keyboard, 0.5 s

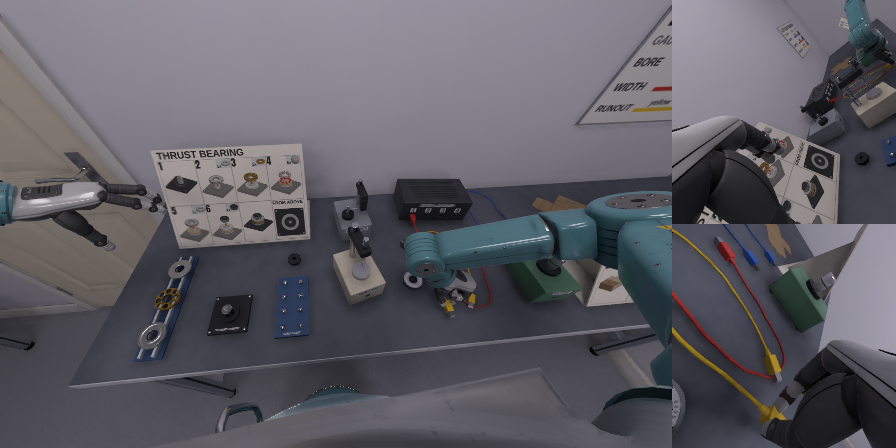R 284 555 226, 6 98 -20, 100 -4 9, 2, tips 15 34 124, 16 58 125, 7 44 65. L -392 329 284, 28 94 21, -75 34 -57, 96, tips 15 12 123, 21 -106 124, 4 -106 125. Base. Camera 600, 0 75 66, 100 0 0

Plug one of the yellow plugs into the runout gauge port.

R> d5 r47 w24 q19 x2 middle 0 1 -1
